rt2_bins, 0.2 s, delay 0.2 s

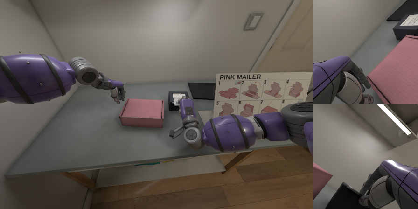R 601 -208 859, 83 -14 -55, 54 -9 84, 3, tips 15 39 125, 21 56 126, 4 57 125, -12 54 122. L 637 110 898, 0 0 -100, -88 47 0, 14, tips 15 -32 125, 21 -61 125, 4 -61 125, -13 -62 121. Base. Head -9 41. Camera 192 -13 1237, 74 -11 -66, -15 -99 0

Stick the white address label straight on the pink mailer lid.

0 128 128 128 128 128 128 255 129 130 127 128 126 126 128 126 127 128 126 127 128 128 128 128 128 128 219 128 128 128 128 128 128 128 128 128 128 128 128 128 128 128 128 128
